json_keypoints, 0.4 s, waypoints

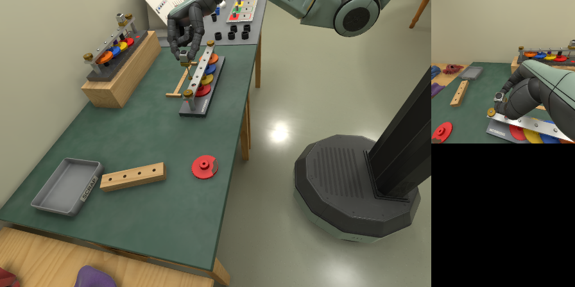R 695 129 1002, 2 68 -73, 100 -2 1, 9, tips 20 35 148, 21 73 150, 8 54 76, -13 51 67. Base. Camera 448 663 1310, 24 -58 -78, -97 -20 -15
{"arm": {"points": [692.7, 46.7, 1089.5, 680.6, 128.9, 1001.7, 709.5, 128.4, 1002.0], "thumb": [19.7, 35.3, 148.3], "index": [21.1, 73.2, 149.7], "middle": [8.3, 53.5, 75.9], "ring": [-13.5, 51.2, 67.4]}, "base": [0.0, 0.0, 0.000]}

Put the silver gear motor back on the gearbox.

{"arm": {"points": [692.7, 41.8, 1081.4, 684.9, 125.5, 995.2, 704.9, 125.0, 995.2], "thumb": [22.8, 57.2, 141.6], "index": [24.0, 53.0, 142.7], "ring": [-13.4, 50.9, 68.0]}, "base": [0.1, 0.0, 0.000]}
